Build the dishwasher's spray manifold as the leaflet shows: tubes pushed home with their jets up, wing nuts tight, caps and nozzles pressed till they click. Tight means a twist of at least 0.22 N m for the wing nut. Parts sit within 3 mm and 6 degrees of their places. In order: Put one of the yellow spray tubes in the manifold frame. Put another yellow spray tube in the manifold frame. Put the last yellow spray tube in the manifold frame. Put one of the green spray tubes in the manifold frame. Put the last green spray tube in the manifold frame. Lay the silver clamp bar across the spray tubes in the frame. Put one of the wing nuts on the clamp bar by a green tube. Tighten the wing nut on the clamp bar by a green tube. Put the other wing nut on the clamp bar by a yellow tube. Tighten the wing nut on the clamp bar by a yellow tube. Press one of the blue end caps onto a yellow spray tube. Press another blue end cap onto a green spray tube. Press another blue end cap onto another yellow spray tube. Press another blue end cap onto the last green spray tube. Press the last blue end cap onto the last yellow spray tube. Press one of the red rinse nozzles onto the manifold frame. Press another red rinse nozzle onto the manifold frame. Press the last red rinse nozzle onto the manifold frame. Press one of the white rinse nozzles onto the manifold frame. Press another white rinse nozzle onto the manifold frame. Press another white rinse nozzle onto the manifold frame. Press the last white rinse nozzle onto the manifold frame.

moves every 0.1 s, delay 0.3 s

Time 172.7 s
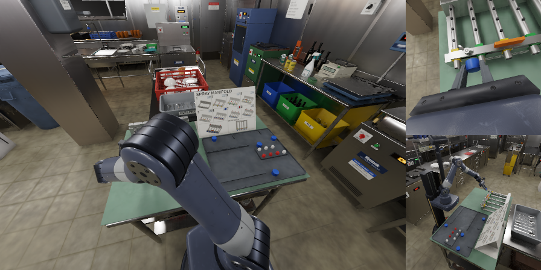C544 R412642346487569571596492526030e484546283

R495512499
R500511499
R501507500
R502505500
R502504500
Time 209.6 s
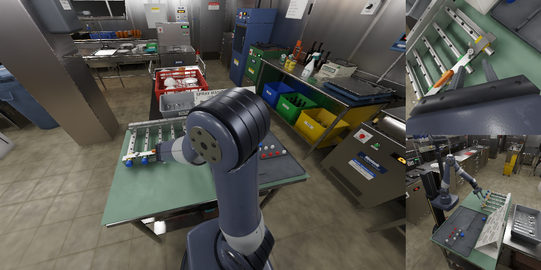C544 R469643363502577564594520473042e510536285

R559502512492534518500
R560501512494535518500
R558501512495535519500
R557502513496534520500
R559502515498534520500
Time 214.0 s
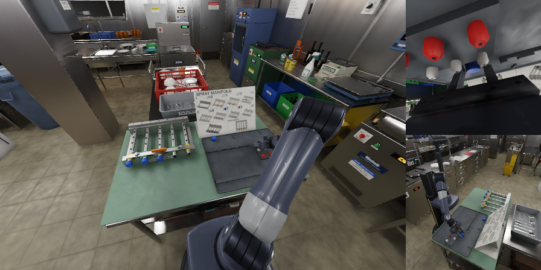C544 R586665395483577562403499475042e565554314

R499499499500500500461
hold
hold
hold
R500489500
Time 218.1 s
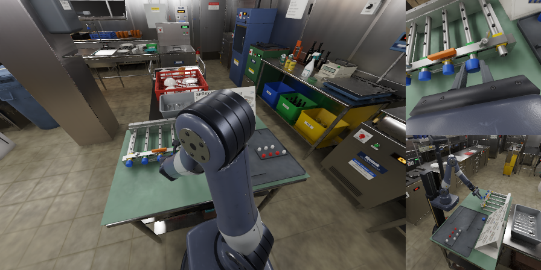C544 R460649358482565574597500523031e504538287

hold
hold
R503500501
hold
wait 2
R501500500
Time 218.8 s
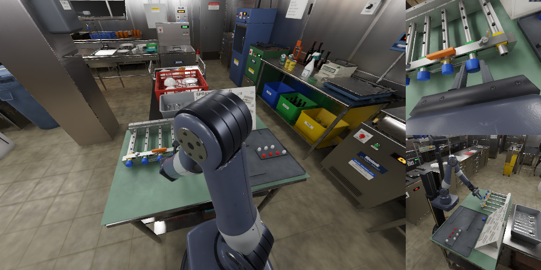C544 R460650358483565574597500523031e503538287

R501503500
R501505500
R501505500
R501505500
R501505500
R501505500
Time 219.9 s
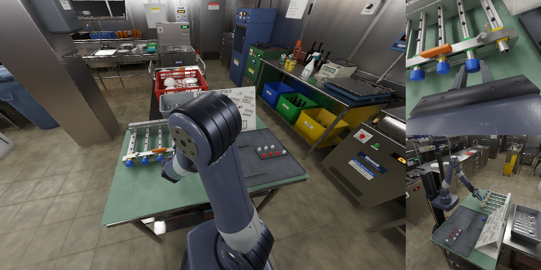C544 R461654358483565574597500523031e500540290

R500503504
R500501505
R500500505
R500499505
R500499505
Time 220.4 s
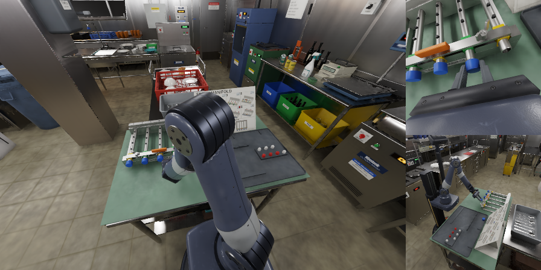C544 R460656359483565574597500523031e498542293

R500499507501500501500
R500499508
R501499507
R501499504
hold
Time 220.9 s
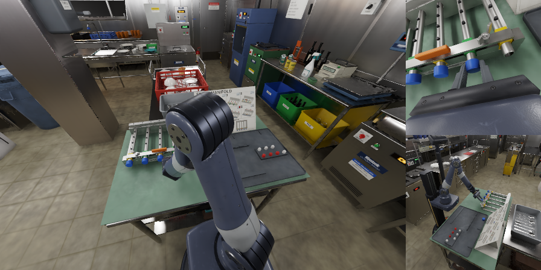C544 R460656362482565574597500524031e498542294

R502499503
hold
hold
R501500500500500500500
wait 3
R501499500
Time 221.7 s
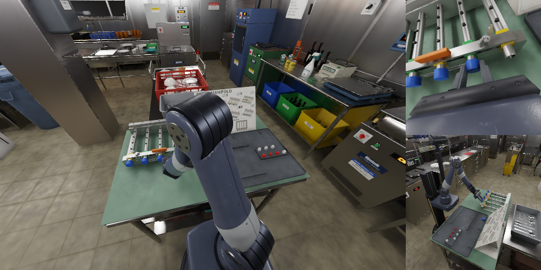C544 R459657363481565574597500524031e498543295

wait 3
R501499500500500500514
R501499500500500500513
hold
hold
R501498499
R502488498
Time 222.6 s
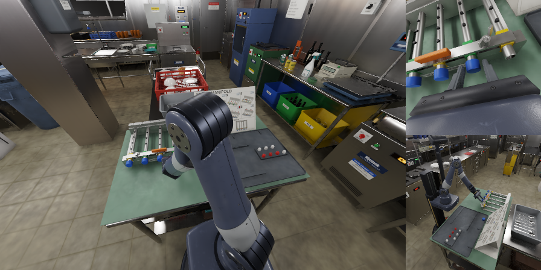C544 R459656363482565574597500524043e498543295

R503478496
R504471496500501500500
R505472498500502501503
R509478501498507505500
R515487504496513509495
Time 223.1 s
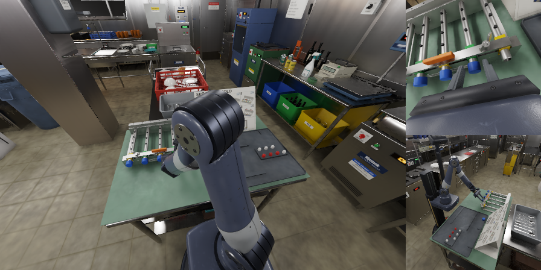C544 R460650362482565574597500524044e501540291

R521494507493520514500
R527499509491525519500
R531502510491529521500
R533503510490531522500
R532502510490531522500
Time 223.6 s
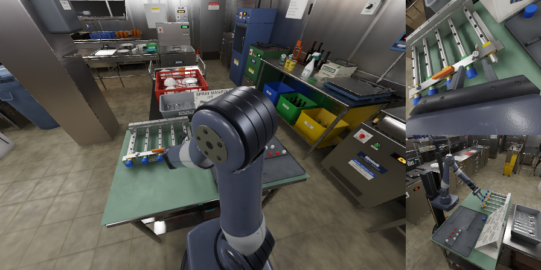C544 R467642364488568572598518500042e510536285

R533502510491531523500
R531502510492531523500
R531501510492532523500
R530501510493532523500
R528502511494531523500
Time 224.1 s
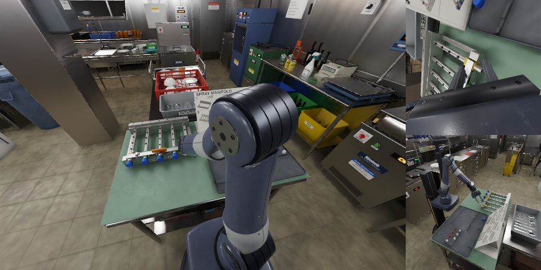C544 R482643370496577564572546448042e516535286

R526501514495532523500
R524501518496532524500
R521501524497531525500
R519500529498531525500
R517499531499531525500
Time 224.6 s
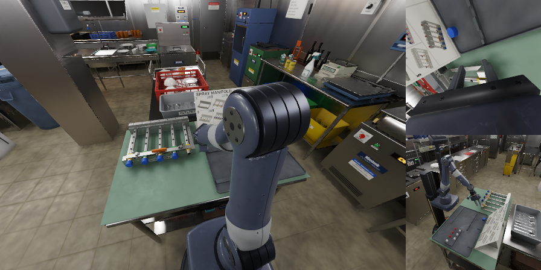C544 R499644377496584554499554416042e521535289

R517499531500531525500
R518500531500530525500
R517500530500529525500
R516501528500527523500
R514504524500525521500
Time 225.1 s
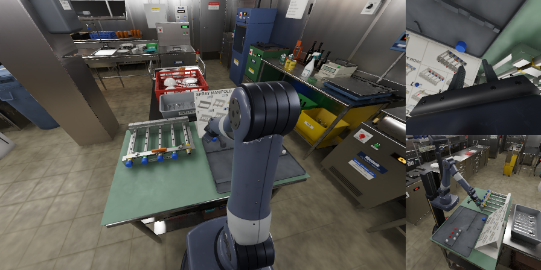C544 R508645393488582556431534436042e525538299

R511509518501518515500
R507514511501511509500
R503517504
R501516501500502501500
R500511499
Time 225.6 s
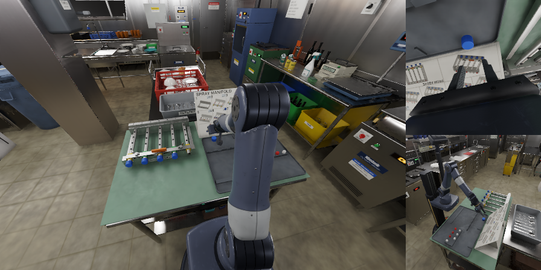C544 R515648406484577562404502472042e528543309

R500507499
R500505499
R500505499
hold
hold
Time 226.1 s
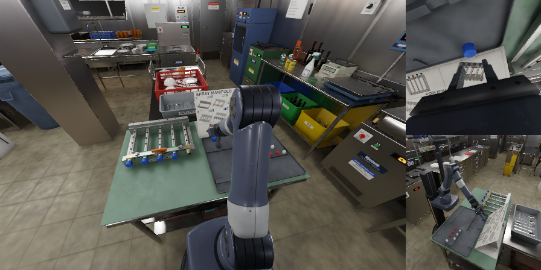C544 R515654407484577562403500475042e528546314

hold
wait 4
R501508499
R502516499
R502518499
R501514499
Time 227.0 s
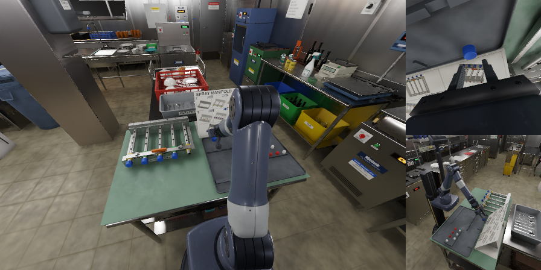C544 R515656407484577562403500475042e528547315

R500510499
R500506499
R500503499
hold
hold
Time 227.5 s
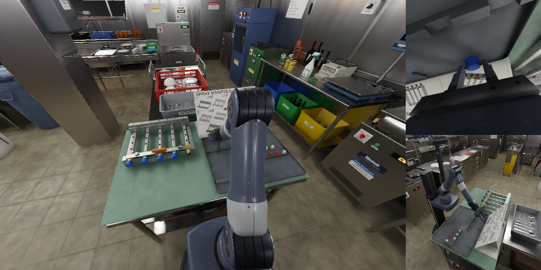C544 R516664407484577562403500475042e528550320

R500499500500499500460
R500499500500499500460
R501500499501500500461
hold
hold
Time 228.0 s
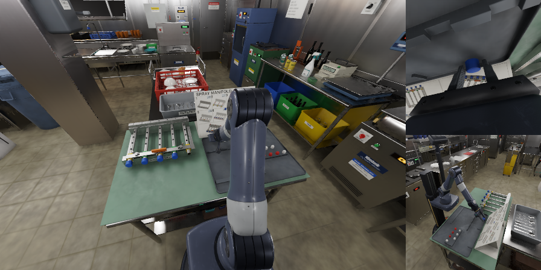C544 R515665407484577562403500475039e528551321

hold
R500488500
R500476499
R499468498500498499500
R498466496500496497500
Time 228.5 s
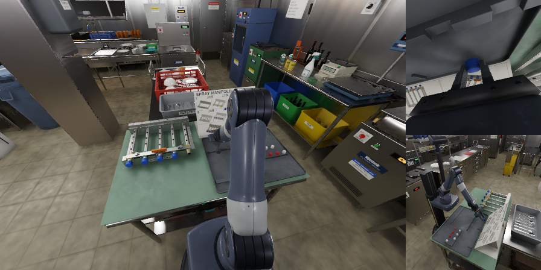C544 R515665407484576563403500475031e528551321

R497470493500492492500
R494477489501486487500
R490487485501480481500
R486494481501474476500
R485497479502472474500
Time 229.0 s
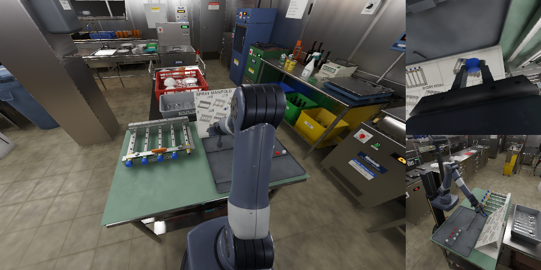C544 R514649406484577562405506468031e528544310

R485499479502471473500
R485498479503470473500
R485498479503469473500
R485498479503470473500
R485498480503470473500
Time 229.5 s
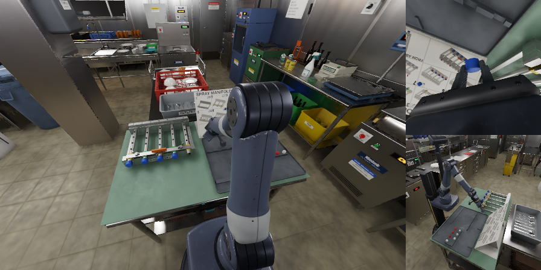C544 R508646397490580559435540435031e524539302

R485497481504469474500
R485497481505469474500
R485497480505469474500
R485498479506469474500
R485498479507469474500
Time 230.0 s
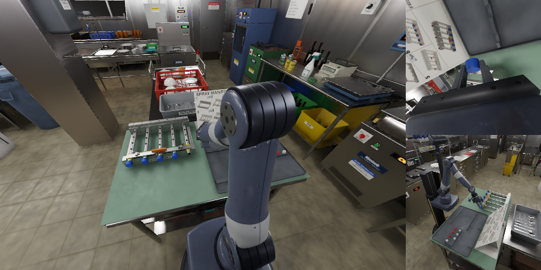C544 R499644385497579561514561422031e520537294

R484497480507468475500
R483497481507468475500
R483497481508469475500
R483497481508469477500
R483498481508470478500
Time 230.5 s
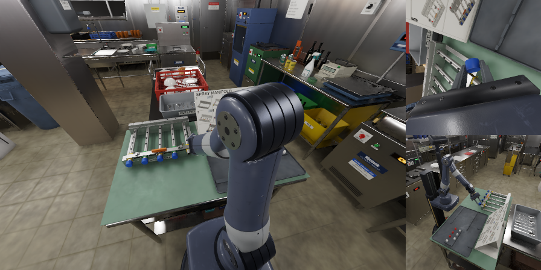C544 R491643374495572569578546458031e519535287

R485501484507475481500
R489504489505481486500
R494509493502488492500
R498514497501495497500
R500514499
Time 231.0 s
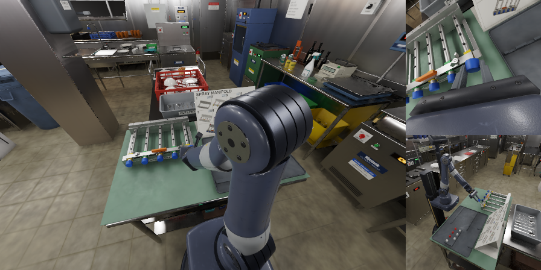C544 R482642365486565574599512509031e518534282

R501509500
R501506500
R501505500
R501503500
hold
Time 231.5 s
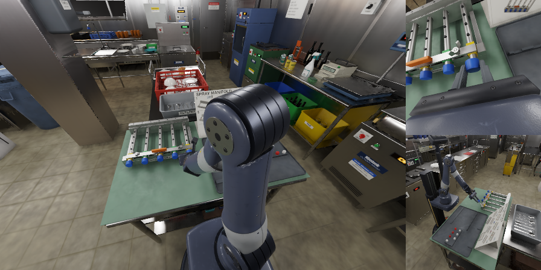C544 R480648362482564574597500524031e514535287

hold
R501500500
R501502500
R501504500
R500505500
R500506501
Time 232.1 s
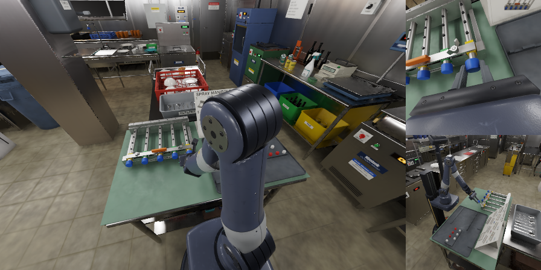C544 R480650362482564574597500524031e513536289

R501505501
R501504500
R501505500500500499500
R500505500
R500505500
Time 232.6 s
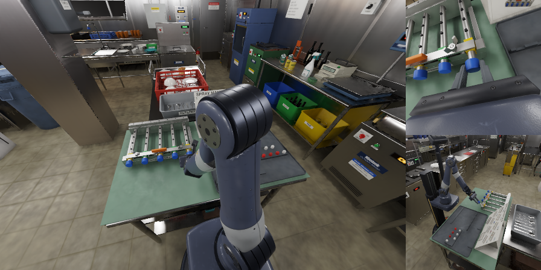C544 R480653362482564574597500524031e511537292

R501505501
R501505501
R500504501
R500503502
R500503504
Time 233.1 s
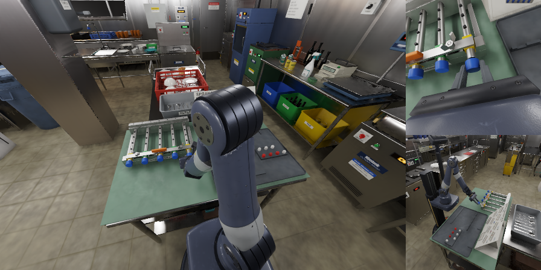C544 R480656363482564574597499524031e509539295

R500501505
R499500504
R500499504
R500499505
R500499506
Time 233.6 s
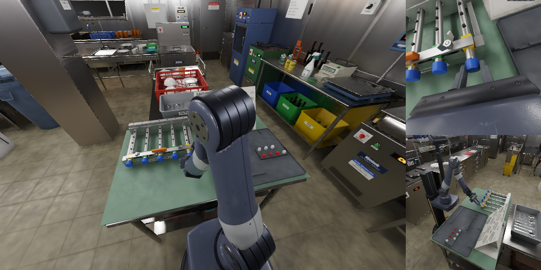C544 R479658364482564574597500524031e507540297

R499500507
R499500507
R499500505
hold
hold
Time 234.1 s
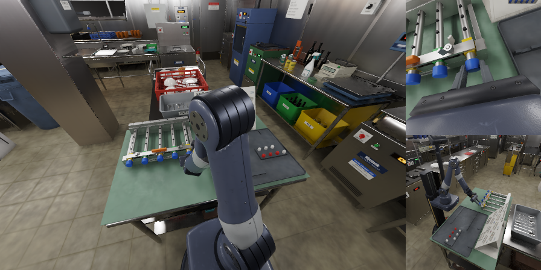C544 R479657367482564574597500524031e507541298

hold
hold
R501500500
hold
hold
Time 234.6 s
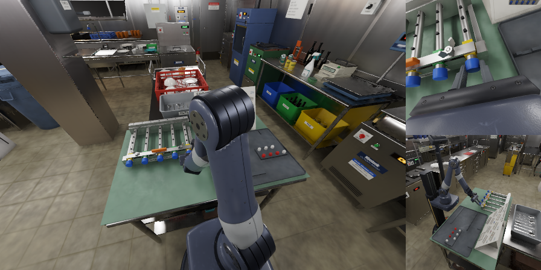C544 R478657368482565574597499524031e507541298

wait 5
R501500500500500500515
R501500500500500500513
hold
hold
hold
R501494499
R501488497
